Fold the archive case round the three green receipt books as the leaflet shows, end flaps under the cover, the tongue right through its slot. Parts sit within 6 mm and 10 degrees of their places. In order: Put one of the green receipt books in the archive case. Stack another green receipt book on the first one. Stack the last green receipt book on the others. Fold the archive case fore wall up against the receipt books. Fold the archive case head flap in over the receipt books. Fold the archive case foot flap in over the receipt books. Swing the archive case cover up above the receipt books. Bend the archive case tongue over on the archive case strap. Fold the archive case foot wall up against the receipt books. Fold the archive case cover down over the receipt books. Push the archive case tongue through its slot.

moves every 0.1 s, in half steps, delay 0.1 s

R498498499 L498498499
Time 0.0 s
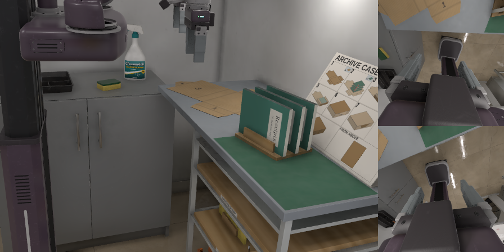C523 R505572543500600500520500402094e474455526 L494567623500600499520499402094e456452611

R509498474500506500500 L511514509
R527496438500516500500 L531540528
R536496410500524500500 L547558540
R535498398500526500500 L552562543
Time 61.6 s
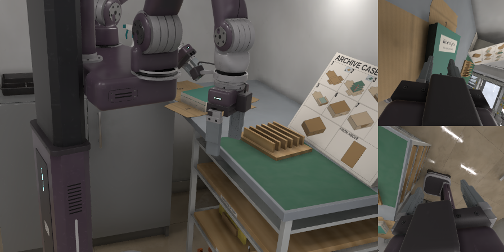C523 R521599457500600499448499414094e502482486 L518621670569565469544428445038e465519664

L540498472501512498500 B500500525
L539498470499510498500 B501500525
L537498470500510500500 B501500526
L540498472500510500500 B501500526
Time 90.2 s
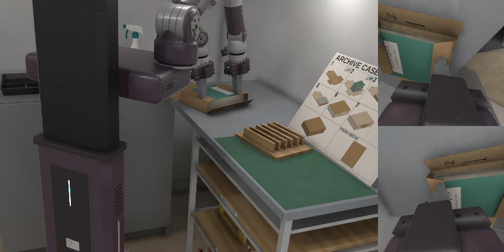C523 R554631654510599509423514438000e527519612 L518630633512599509423515438000e473517612

R501504496525502522500 L477502480487500519500
R502504493525502522500 L473498481486500517500
R502504493527500521500 L471484492491500511500
R502504491527502519500 L471470508
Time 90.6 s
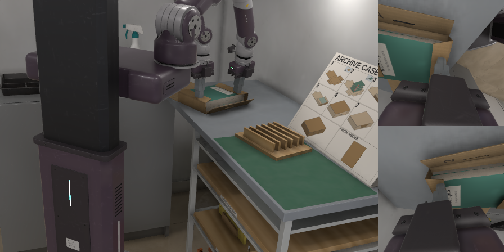C523 R554630654494596529420513441000e533517607 L514629630501600500422501438000e474518613

R502504491525502520500 L470460513
R502504491525502520500 L474454512
R500504492525502520500 L476454509
R500504492525502520500 L477460513501498502500
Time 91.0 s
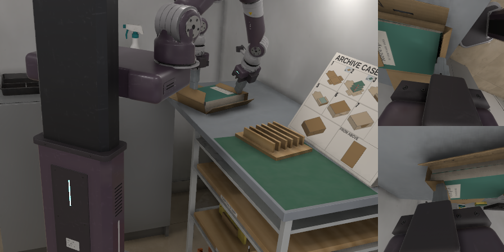C523 R554629654481585548417513445000e540520600 L509621633500600500422500438000e469511614

R500504492525500520500 L469476524513490502500
R502504491525500520500 L463490536525482501500
R502504491523502520500 L458496542530476497500
R500504492520502519500 L457496544529474492500
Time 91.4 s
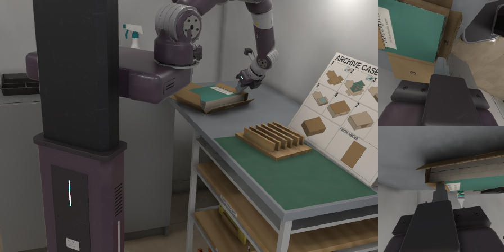C523 R555629653469570564416511448000e547526595 L502617639500599511428507431000e465504614

R500506494512502511500 L457498546523472487500
L458502548516470483500
R498506501500500500500 L457504546508470479500
L458506542501468477500
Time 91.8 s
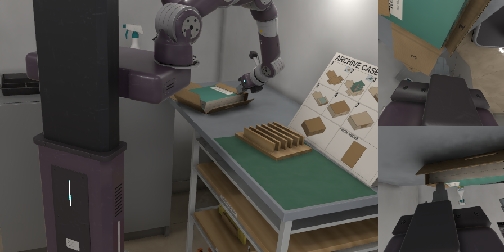C523 R555628652464561570414509449000e551531592 L494617648506596526445525420000e460502615

L460506535494468479500
L463506532490468480500
L463508532488468481500
L466508533488470481500
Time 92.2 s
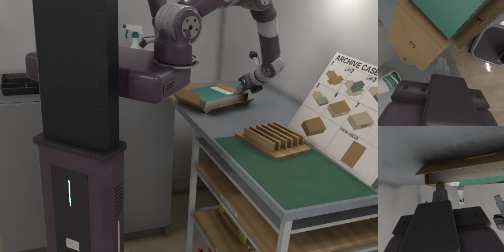C523 R555628652464561570415509449000e551532592 L486618656516596524470528409000e453501621

L466508533486470481500
L466506533488468481500
L468508532488468481500
L467508531487470479500
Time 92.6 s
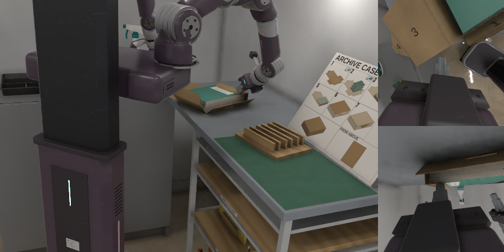C523 R555628652464561570415509449000e551532592 L479620663525595519496521402000e447501630

L467510529489470478500
L465510531490468480500
L466514533492468479500
L468520534494468479500
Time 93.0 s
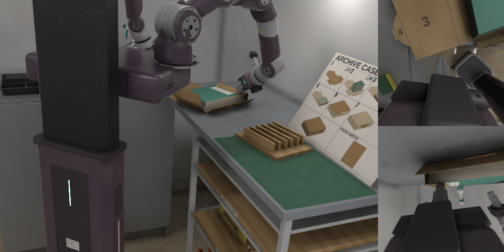C523 R555628652464561570415509449000e551532592 L472623670535592518521511403000e441503639

L470530534494468479500
L472542531494468479500
L475560528497474482500
L478568523499480488500
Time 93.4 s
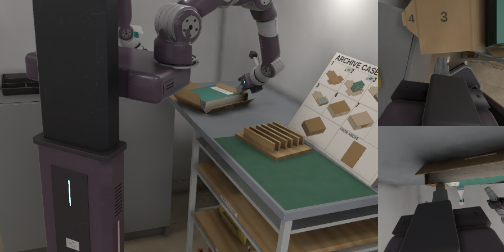C523 R555628652464561570415509449000e551532592 L466630677544587523544501410000e434511647

L487546512500488492500
L495516504
hold
hold
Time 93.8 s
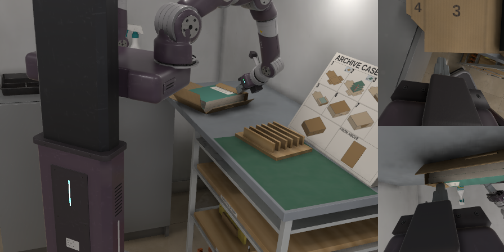C523 R555628652464561570415509449000e551532592 L463639680547585526550498414000e432521653

hold
L499500498
L502504499
L507526504
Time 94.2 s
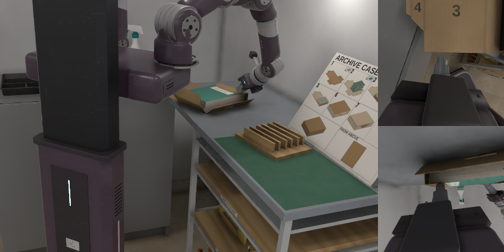C523 R555628652464561570415509449000e551532592 L463639679547585526550499414000e432521653

L512548507
L515550508
L515536508
L517518508
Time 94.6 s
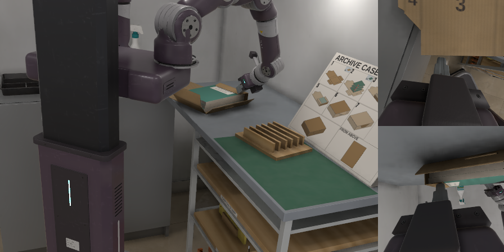C523 R555628652464561570415509449000e551532592 L466648681547585525550498413000e434529655

L517504509
L511490509503500497500
L504482505507500494500
L499480502507500489500
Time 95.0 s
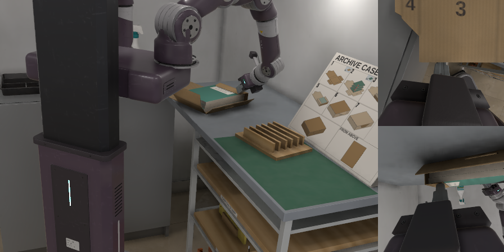C523 R555628652464561570415509449000e551532592 L469648683548584527550499413000e436532655

L499480502508500485500
L501476504511500480500
L505474503511500480500
L506468500512500478500
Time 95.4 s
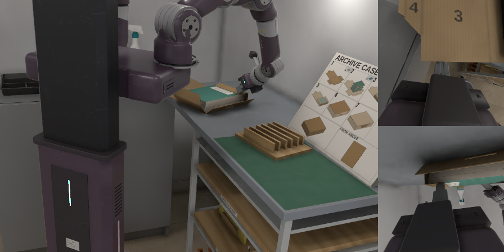C523 R555628652464561570415509449000e551532592 L469643684557576532550499413000e433531656

L508464498514500475500
L509456495515500475500
L514448490517500472500
L520436484517500472500
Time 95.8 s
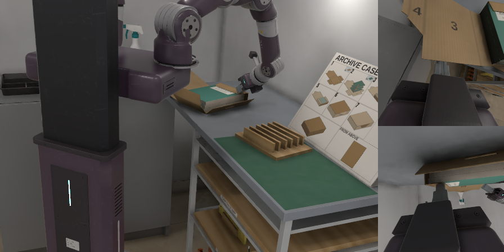C523 R555628652464561570415509449000e551532592 L471635683569561540550500414000e430531656

L529424477514500475500
L538414468511498480500
L546412459507494488500
L552418449502492493500
